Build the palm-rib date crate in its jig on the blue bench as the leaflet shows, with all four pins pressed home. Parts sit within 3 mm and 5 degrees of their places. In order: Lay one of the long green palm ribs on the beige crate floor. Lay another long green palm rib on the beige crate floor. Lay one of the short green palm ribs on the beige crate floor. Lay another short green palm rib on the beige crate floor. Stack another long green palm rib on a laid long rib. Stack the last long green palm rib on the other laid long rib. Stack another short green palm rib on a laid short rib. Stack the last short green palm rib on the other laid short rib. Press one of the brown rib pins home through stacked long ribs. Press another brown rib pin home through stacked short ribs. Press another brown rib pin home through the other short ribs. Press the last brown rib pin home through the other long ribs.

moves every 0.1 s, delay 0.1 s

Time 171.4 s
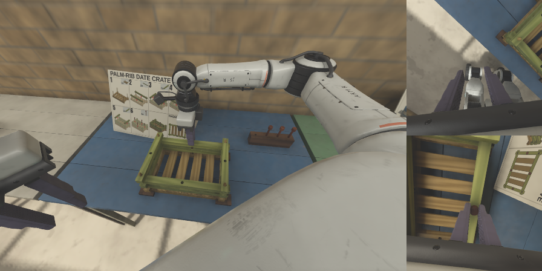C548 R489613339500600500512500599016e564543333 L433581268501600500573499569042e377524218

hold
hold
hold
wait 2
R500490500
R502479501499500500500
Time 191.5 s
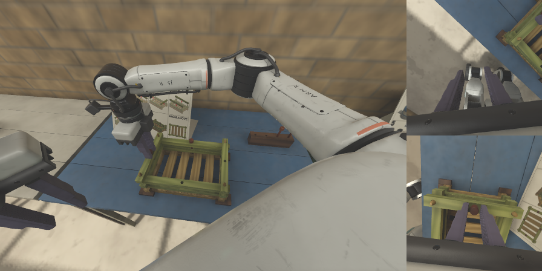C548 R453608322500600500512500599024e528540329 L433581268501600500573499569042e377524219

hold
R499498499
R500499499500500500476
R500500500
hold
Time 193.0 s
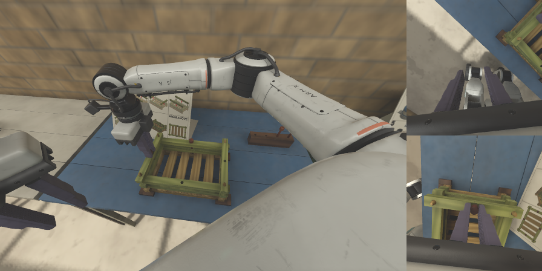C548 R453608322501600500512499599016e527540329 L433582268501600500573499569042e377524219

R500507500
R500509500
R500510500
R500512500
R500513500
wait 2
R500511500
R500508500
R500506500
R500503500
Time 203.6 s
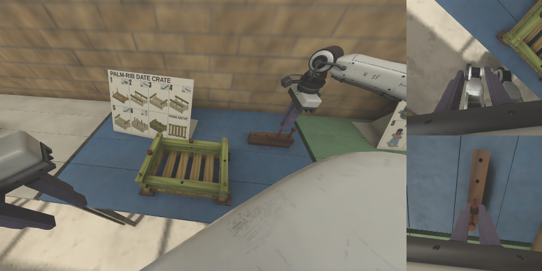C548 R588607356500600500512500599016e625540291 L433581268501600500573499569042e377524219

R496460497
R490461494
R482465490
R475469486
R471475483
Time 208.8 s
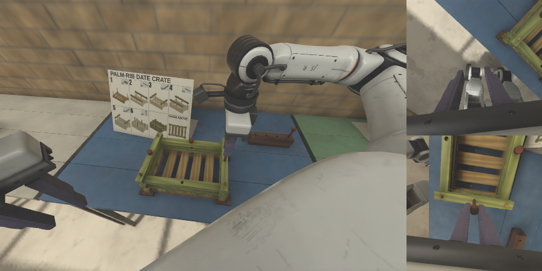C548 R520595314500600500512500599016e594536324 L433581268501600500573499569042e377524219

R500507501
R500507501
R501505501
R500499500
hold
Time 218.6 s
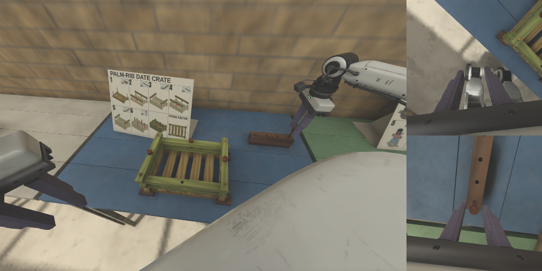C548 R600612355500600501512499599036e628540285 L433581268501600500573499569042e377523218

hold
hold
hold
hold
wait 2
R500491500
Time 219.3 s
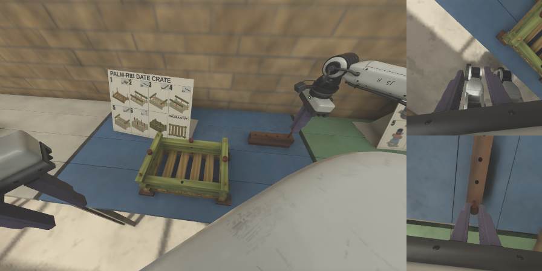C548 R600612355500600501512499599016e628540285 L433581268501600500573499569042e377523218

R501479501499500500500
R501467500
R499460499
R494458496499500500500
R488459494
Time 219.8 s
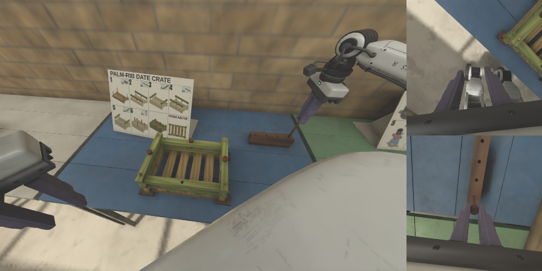C548 R599594354500600500512500599016e628540286 L433581268501600500573500569042e377523219

R481464491
R474468488
R469473486
R465479485
R462488483
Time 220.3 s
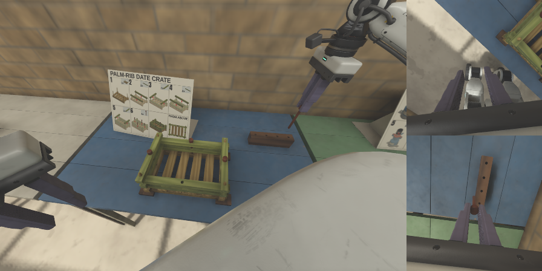C548 R586578349500600500512500599016e626539290 L433581268501600500573500569042e377523219

R460496482
R459499482
R458498483
R459499485
R459500485e485496520
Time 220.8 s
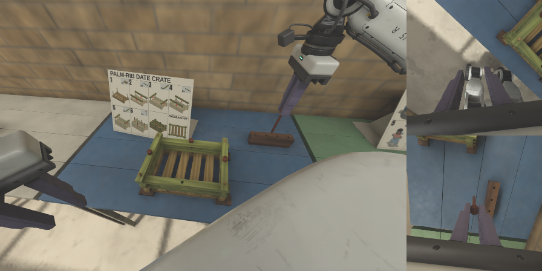C548 R564576339501600500512500599016e621539299 L433581268501600500573500569042e377523219

R459499485e483493520
R459499484
R460499484
R461499483
R460500482
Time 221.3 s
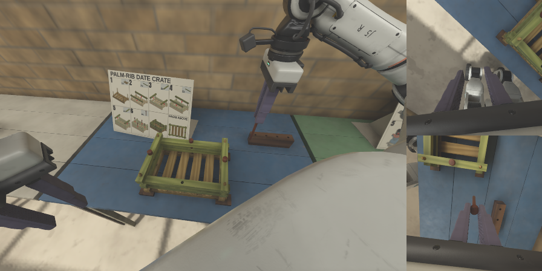C548 R539576329501600500512500599016e607536314 L433582268501600500573500569042e377524218

R458501482e470493523
R458501482e467492522
R459500482e465491520
R460499481
R461498480e463488515
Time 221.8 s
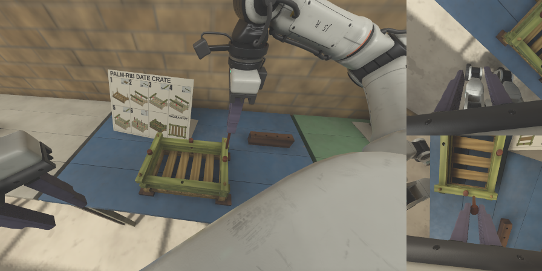C548 R516575319501600500512500599016e587531326 L433581268501600500573500569042e377523219

R460498480e463482511
R460499479e461483509
R462503478
R465509476
R468516474
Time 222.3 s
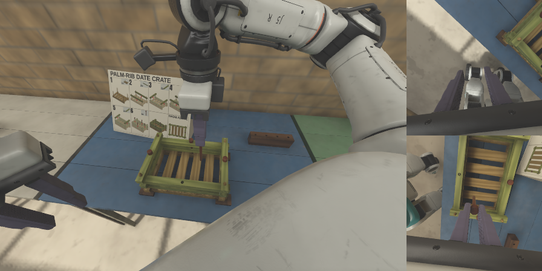C548 R497576308501600500512500599016e569524331 L433581268501600500573500569042e377523219

R472519474
R479517479
R485512484
R493506491
R498502497
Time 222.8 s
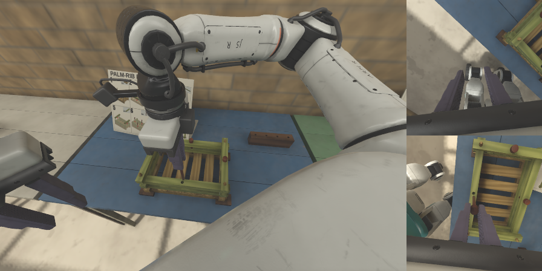C548 R485584297500600500512500599016e552526332 L433581268501600500573500569042e377524219

hold
hold
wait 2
R499501501
R498502501501500500500
R497503500
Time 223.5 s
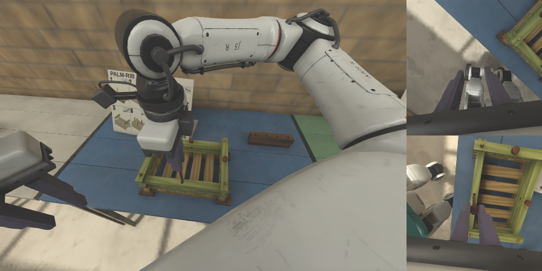C548 R484585297500600500512500599016e550526332 L433581268501600500573499569042e377524218

R498505500501500500500
R499506500
R500506500
R500506500
R500506500
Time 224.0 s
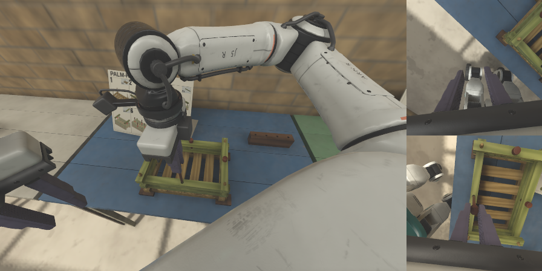C548 R484588297500600501512499599016e550527332 L433581268501600500573499569042e377524218

R500506500
R500506500
R500505500
R500505500
R500505500
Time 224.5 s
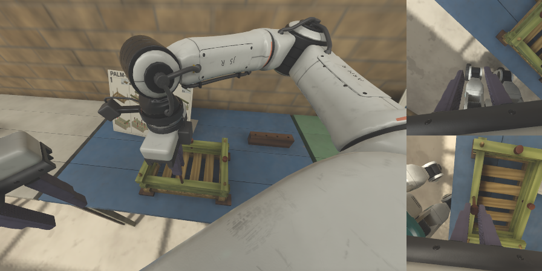C548 R484591297500600501512499599016e550529333 L433581268501600500573499569042e377524218

R500506500
R500506500
R500506499
R500505499
R500505500
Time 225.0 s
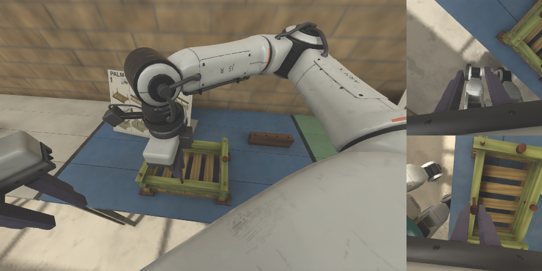C548 R484594297500600501512499599016e549531333 L433581268501600500573499569042e377524218

R500506500
R500506500
R500506501
R499506501
R499506501
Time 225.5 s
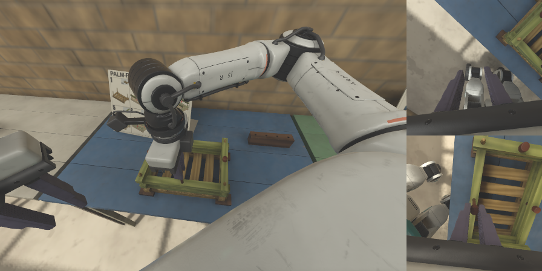C548 R483598297500600501512499599016e549532333 L433581268501600500573499569042e377524218

R500505500
R500505500
R500507500
R500506500
hold
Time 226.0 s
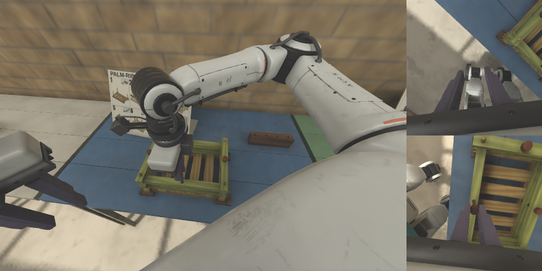C548 R483601297500600501512499599016e549534333 L433581268501600500573499569042e377524218

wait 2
R500502500
R500504500
R500506500
R500507500
R500509500
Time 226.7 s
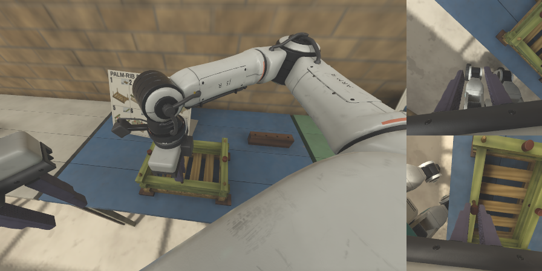C548 R483602297500600501512499599016e549535334 L433581268501600500573499569042e377524219

R500510501e500502500
R500509501
R500508500
R500508500
R500509500
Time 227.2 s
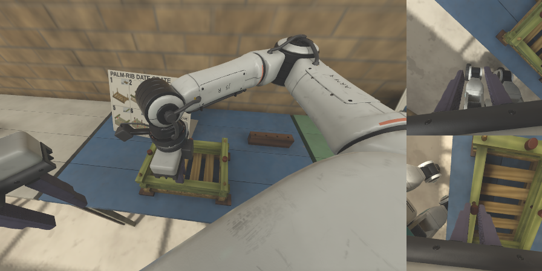C548 R483605297500600501512499599016e549535334 L433581268501600500573499569042e377524219

R500509500
R500509501
R500509501
R500509501
R500508501
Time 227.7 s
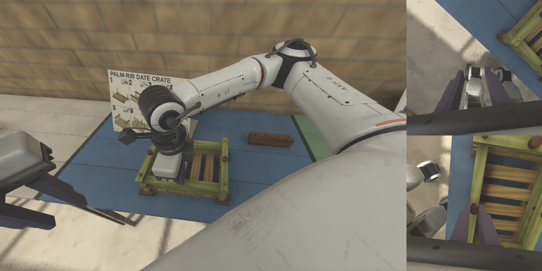C548 R483608297500600500512500599016e549537334 L433581268501600500573499569042e377524219

R500508501
R500509501
R500509500
R500509500
R500509501
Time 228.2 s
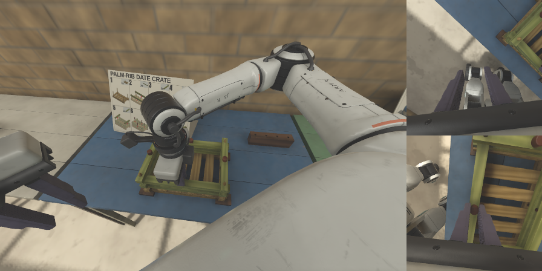C548 R483610297500600501512499599016e549539334 L433581268501600500573499569042e377524219

R500509501
R500509501
R500509500
R500509500
R500509500
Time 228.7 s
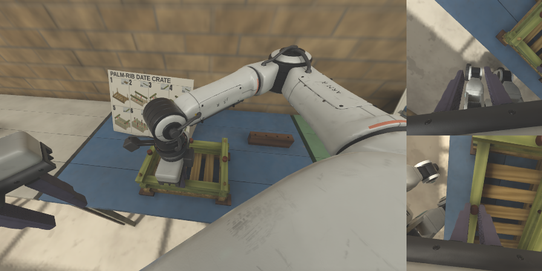C548 R483613297500600501512499599016e549540334 L433581268501600500573499569042e377524219

R500510500
R500511500
hold
R500511500
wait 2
R500509500
R500507501
R500505501
R500502501
R500500501
R500499501
R500498501
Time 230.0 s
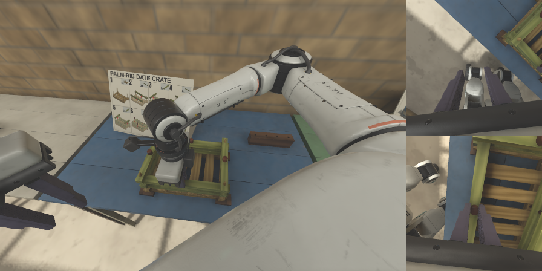C548 R484613297500600501512500599016e549540334 L433581268501600500573499569042e377524218

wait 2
R500499500
hold
R500500500
R500501500501500499524
hold
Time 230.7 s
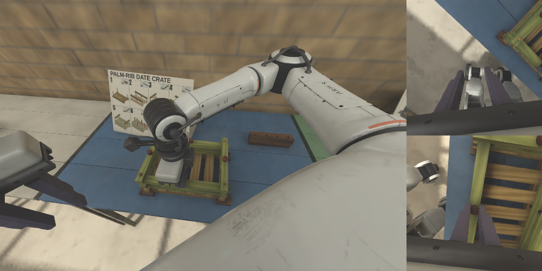C548 R483613297500600501512499599016e549540334 L433581268501600500573499569042e377524218

R500500501500500500500
hold
hold
hold
hold
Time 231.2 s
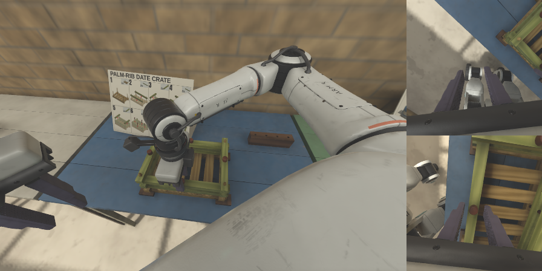C548 R483613297500600501512499599040e549540334 L433581268501600500573499569042e377524218

hold
R501491499500499500540
R501479500500500500540
R501468501500501500540
R504462503499501499540
R511463510499504499540
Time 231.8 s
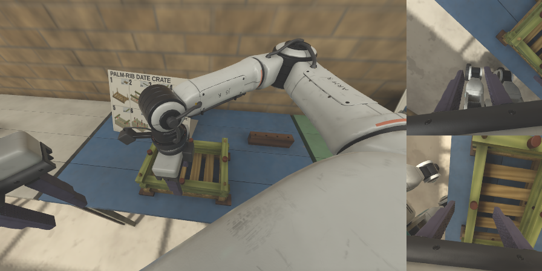C548 R484602297500600501512499599080e551534333 L433581268501600500573499569042e377524218

R518468518500509500540
R525474523500512500540e534486497
R529479525500513500540
R532485524500514500540
R534490522500516499540
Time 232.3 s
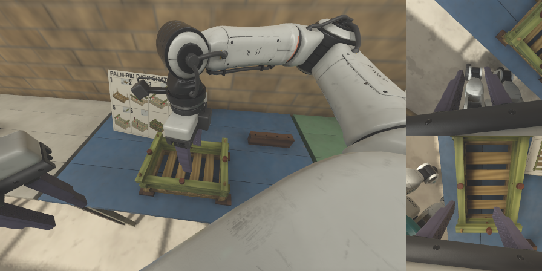C548 R495587307500600500529500596080e566528332 L433581268501600500573499569042e377524218

R537493520500517499535
R538494518500517499500
R538496516500517499500
R537496516500517499500
R538497515500517499500
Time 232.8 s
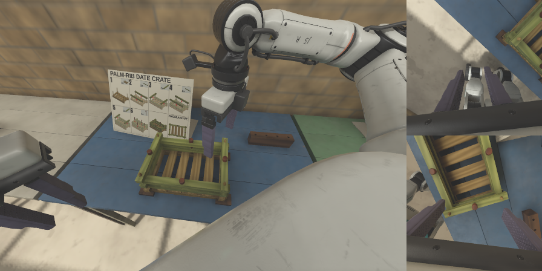C548 R517583319500600500560500580128e593530324 L433581268501600500573499569042e377524218

R539497514501517499500
R538497513501517500500
R538498511500517500500
R538499509500517499500
R536499507500516499500
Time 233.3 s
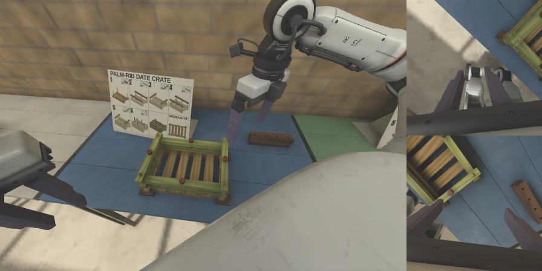C548 R538582326500600500583500556128e611535310 L433581268501600500573499569042e377524218

R529500505500513499500
R522500504500509499500
R512500503500505499500
hold
hold
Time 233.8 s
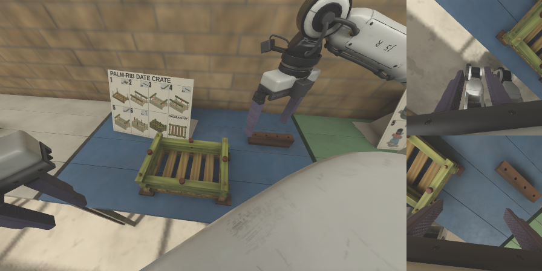C548 R550581328500600500592500540128e618537303 L433581268501600500573499569042e377524218

hold
hold
hold
hold
hold
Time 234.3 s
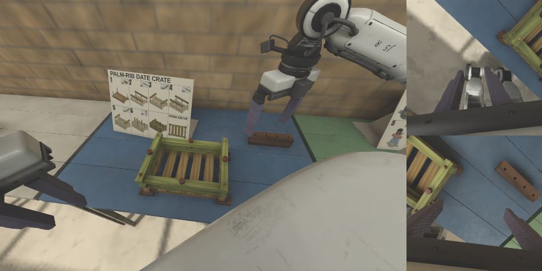C548 R550581328501600500592499540128e617537304 L433581268501600500573499569042e377523218

hold
hold
hold
hold
hold
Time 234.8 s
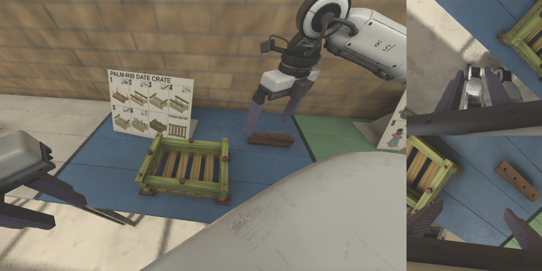C548 R550581328501600500592499540128e617537304 L433581268501600500573499569042e377523218

done
